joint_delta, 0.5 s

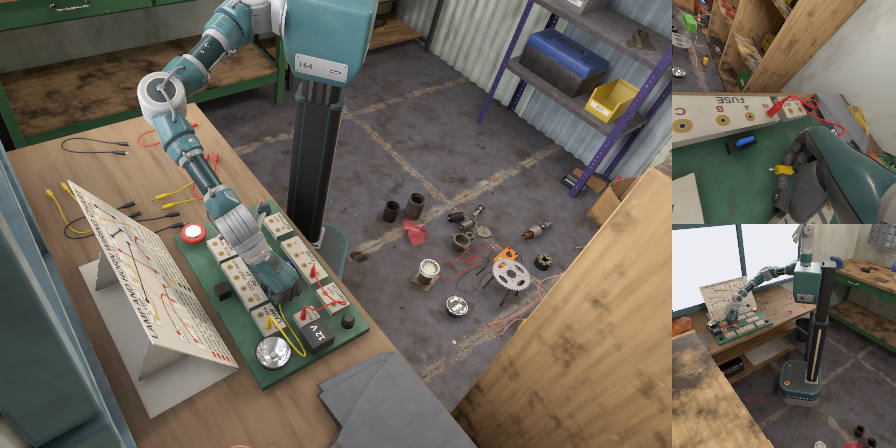R joints 72 22 -101 73 101 -35 -42, 570 55 798, 7 -1 -100, 16 99 0, 4, tips 17 33 107, 18 60 108, 6 43 74, -10 41 66, -21 39 59. Torso joints 723. Base. Camera 1211 182 1791, -67 -3 -74, -19 97 14

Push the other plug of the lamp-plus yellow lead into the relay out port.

R499501499501499501500497t502507497i501492497m500500495r500500495l501500497 B500500500
